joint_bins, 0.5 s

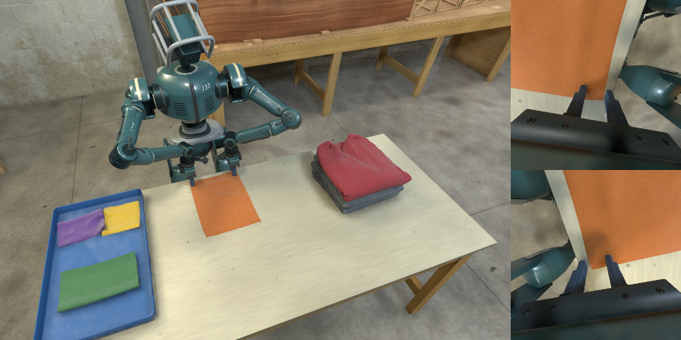R joints 82 19 -130 131 -127 65 33, 216 -84 816, 1 0 -100, 100 -1 1, 34. L joints 74 36 -125 135 -133 71 21, 216 131 816, 1 0 -100, -100 0 -1, 34. Torso joints 440. Base. Camera 1325 -137 1938, -67 24 -70, 33 94 0

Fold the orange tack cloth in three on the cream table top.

125 128 127 125 126 127 128 80 126 128 127 125 126 126 127 78 128 128 128 128
